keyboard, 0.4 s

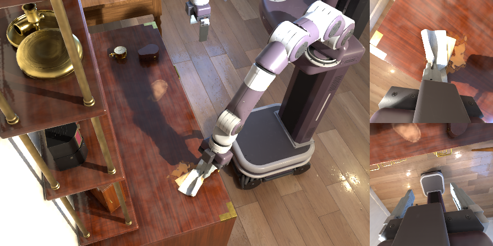R 57 862 1048, 0 100 0, -31 0 95, 94. L 77 1049 557, -28 93 -25, -67 0 74, 4. Camera 1926, 1 81 59, 100 -1 0

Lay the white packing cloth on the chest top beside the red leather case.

R> a1 w2 L> a50 r1 w13 x3
